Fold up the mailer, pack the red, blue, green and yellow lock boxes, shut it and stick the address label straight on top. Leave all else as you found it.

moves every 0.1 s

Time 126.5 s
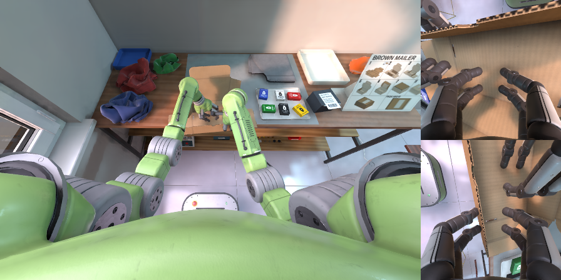C564 R522665360500597525498475597039t519473646i518528646m482528647r482474646e542620271 L501674374542591501409542500030t519523647i518477647m482477647r482523646e460618298 E500564

R499505510495501500500r500499500 Lt501508502
R499504507497501500500
Rt500504500
Rt500503500r500499500
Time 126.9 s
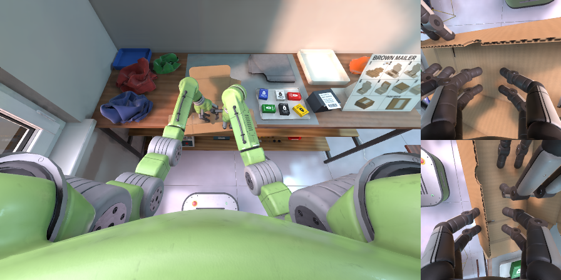C564 R521666363500598521499479598038t519474646i518528646m482528647r482473646e541618276 L501674374542591501409542500030t519523646i518477647m482477647r482523646e460618298 E500564

Rt500502500
hold
Rt500501500 L500507497t500508502
hold
L500508496t500508502
Rt500501500 L500509497t500508502
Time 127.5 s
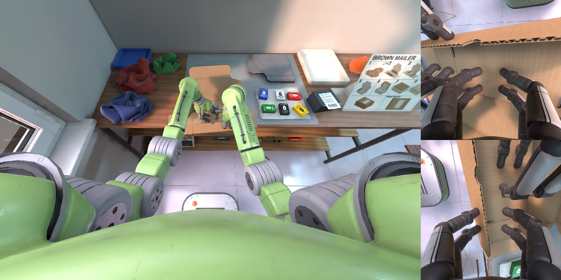C564 R521666363500598521499479598039t519474646i518528646m482528647r482472646e541618276 L501674374542591501409542500029t518522646i518477647m482477647r482523646e460618298 E500564

L500509497
Rt499500500 L501509497
L501509497
Lr500501501
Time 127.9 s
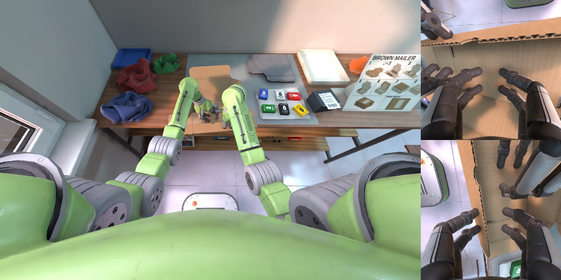C564 R521666363500598522499478598040t518473646i518528646m482528647r482472646e541618276 L501674375541591501409541500028t519521645i518477647m482477647r482522646e460618299 E500564

hold
Rt501501501
Lt500510503
R501500502500497500500
R502498503499495500500 Lr500502501
R501499504499496500500 Lt500511504
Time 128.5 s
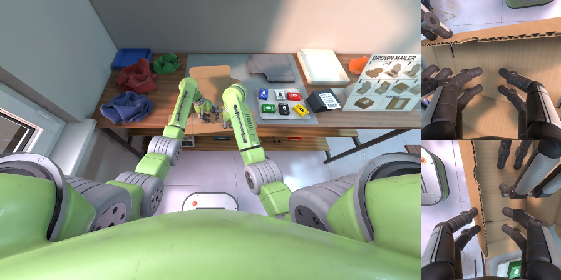C564 R521665363499598521496479598042t519471648i518528646m482528647r482472646e542618277 L501674375541591501409541500028t519521645i518477647m482477647r482522646e460618299 E500564

R500500505t500503499 L501509496
R500502505r500501500 L501509496r500503501
R500502505t500504498
Rt500505498r500502500
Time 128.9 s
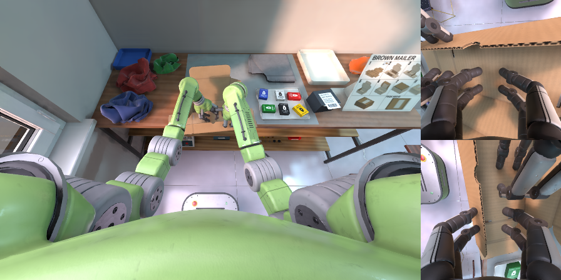C564 R521665365498598520494480598043t519470647i518528646m482528647r482471646e541617279 L501674375541591501409541500028t518521646i518477647m482477647r482522647e460618299 E500564

Rt500506498 Lt500512503
Ri500496500m500495499r500506499
Rt500507499i500492499m500491498r500510498
Lr500503501
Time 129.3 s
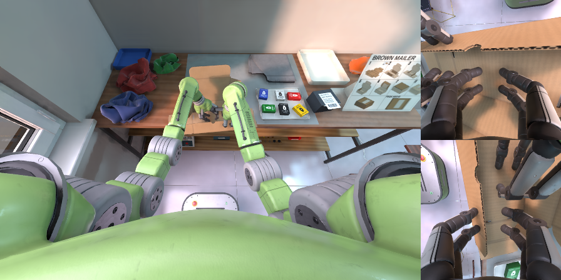C564 R521665365498598520494480598038t519471646i518525646m482525646r482472646e541617279 L501674375541591501409541500028t518521646i518477647m482477647r482523647e460618299 E500564

R500502502t500507499i500494499m500493499
R500503504t500507499i500495499m500495500r500508499
R500504505t500507499i500496499m500496500
R500504505r500508499 Lt500512503
